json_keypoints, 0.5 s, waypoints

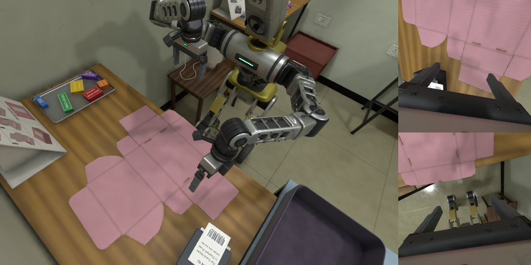R 391 -101 1032, 0 0 -100, 0 -100 0, 110. L 630 191 905, 31 -6 -95, -95 7 -32, 110. Base. Camera 869 283 1500, -50 -30 -82, -64 76 11
{"right": {"points": [390.9, -101.1, 1151.9, 391.0, -36.1, 1031.9, 390.9, -166.1, 1031.9]}, "left": {"points": [592.0, 198.6, 1018.4, 568.1, 196.0, 884.1, 691.1, 187.0, 925.3]}, "base": [0.0, 0.0, 0.000]}

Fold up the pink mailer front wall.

{"right": {"points": [391.1, -100.7, 1151.6, 391.1, -35.6, 1031.6, 391.0, -165.6, 1031.5]}, "left": {"points": [591.1, 200.2, 1018.8, 566.2, 201.8, 884.6, 689.5, 191.4, 924.6]}}
